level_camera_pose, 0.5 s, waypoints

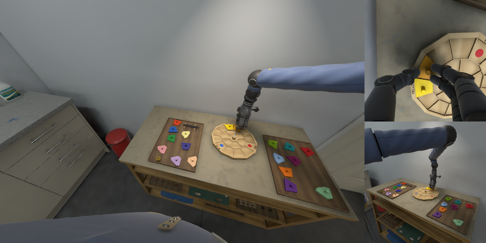R 414 652 621, -2 100 -6, -12 -6 -99, 24, tips 0 -24 176, 15 23 178, -15 22 178. Base. Camera 707, 0 70 71, 100 0 0
R604663405498600494488494401024t500500500i500500500m500500500 B500500500

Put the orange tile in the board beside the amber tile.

R607656400498600494487494401023t500501500
